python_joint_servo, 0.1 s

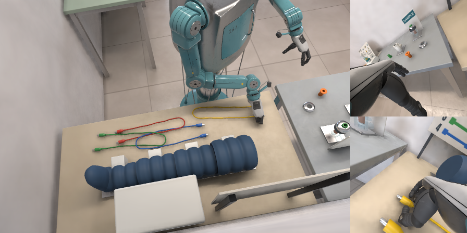R joints 8 3 -44 85 -32 -74 96, 405 -75 800, 15 17 -97, 74 -67 0, 16, tips 17 25 106, 17 68 108, 6 44 75. L joints -13 41 -13 132 12 -70 37, 340 271 932, 0 0 -100, -100 0 0, 96, tips 15 12 123, 21 -106 124, 4 -106 125. Torso joints 431. Base. Camera 523 -715 1928, -36 26 -90, 70 71 -7
right.servo_j([0.140, 0.047, -0.764, 1.477, -0.558, -1.296, 1.681])
right.gripper.move(0.016)
right.move_thumb(0.017, 0.025, 0.106)
right.move_index(0.017, 0.068, 0.108)
right.move_middle(0.006, 0.044, 0.075)
left.servo_j([-0.232, 0.720, -0.233, 2.310, 0.215, -1.225, 0.654])
left.gripper.move(0.096)
left.move_thumb(0.015, 0.012, 0.123)
left.move_index(0.021, -0.106, 0.124)
left.move_middle(0.004, -0.106, 0.125)
torso.move(0.431)
base.move(0.000, 0.000, 0.000)

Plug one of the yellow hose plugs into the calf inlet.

right.servo_j([0.140, 0.046, -0.764, 1.469, -0.560, -1.289, 1.686])
right.move_index(0.017, 0.069, 0.107)
